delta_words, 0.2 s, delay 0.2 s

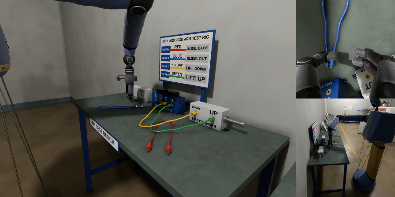R -123 285 1097, -1 100 7, -14 -7 99, 39, tips 0 -31 159, 15 30 161, -15 30 161. Base. Camera 336, 0 25 97, 100 0 0

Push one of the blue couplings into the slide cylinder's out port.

R right 1 down 15 near 1 tipaway 0 open 39t500480517i500519517m500520517 B500500500
